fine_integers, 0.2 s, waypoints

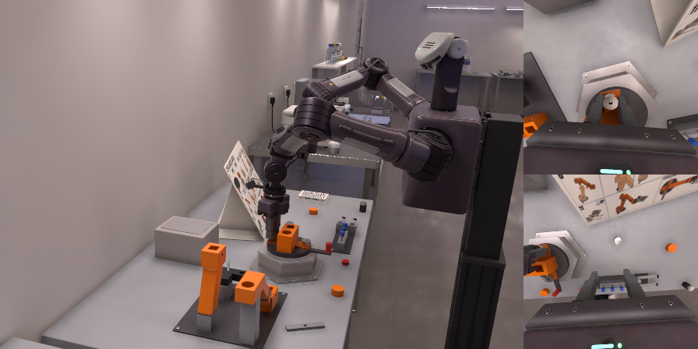R 486 -99 1043, 0 0 -100, 10 -99 0, 46. L 504 134 905, 0 0 -100, -25 -97 0, 26. Base. Camera 43 1473 1525, 34 -90 -29, -93 -36 4
48595,-9876,104259,-31368,-1589,-21,4620,50392,13396,90454,31145,-3901,22,2562,0,0,0

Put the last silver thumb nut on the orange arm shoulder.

48593,-9791,104233,-31385,-1720,34,4626,50371,13454,90384,29646,-10435,113,3962,-13,16,3
